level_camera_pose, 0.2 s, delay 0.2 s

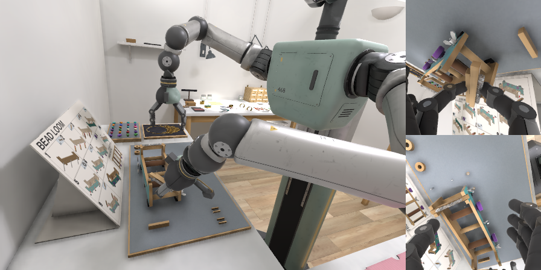R -118 253 732, 1 100 0, 100 -1 3, 99, tips 0 -59 145, 23 58 147, 0 58 147, -23 58 147. L -73 344 465, -42 73 53, -50 30 -81, 13, tips 0 17 145, 23 -91 138, 0 -14 146, -23 -91 138. Camera 456, 3 37 93, 100 -9 0
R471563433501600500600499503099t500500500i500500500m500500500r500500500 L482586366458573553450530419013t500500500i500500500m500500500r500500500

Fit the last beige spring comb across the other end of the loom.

R471563433501600500600499503100 L481580370458582538473528408000t500497499m500503499r500495496
